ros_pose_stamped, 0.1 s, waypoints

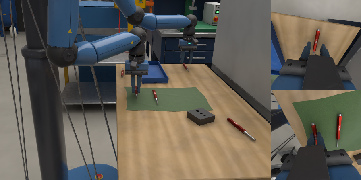R 282 -48 34, 0 0 -100, 100 3 0, 13. L 577 372 42, -1 0 -100, 100 3 -1, 36. Base. Camera 256 -1081 460, 2 92 -38, 100 -1 2
right_pose: {position: {x: 0.2820, y: -0.0478, z: 0.0345}, orientation: {x: 0.695, y: 0.719, z: -0.001, w: 0.000}}
right_gripper: {position: 0.0127}
left_pose: {position: {x: 0.5773, y: 0.3725, z: 0.0420}, orientation: {x: -0.697, y: -0.717, z: 0.001, w: 0.003}}
left_gripper: {position: 0.0358}
base: {forward: 0.0000, left: 0.0000, turn_left: 0.000}

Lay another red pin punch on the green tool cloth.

right_pose: {position: {x: 0.2813, y: -0.0473, z: 0.0163}, orientation: {x: 0.700, y: 0.714, z: -0.003, w: -0.001}}
right_gripper: {position: 0.0000}
left_pose: {position: {x: 0.5792, y: 0.3697, z: 0.0150}, orientation: {x: -0.697, y: -0.717, z: -0.001, w: 0.002}}
base: {forward: 0.0005, left: -0.0005, turn_left: 0.000}
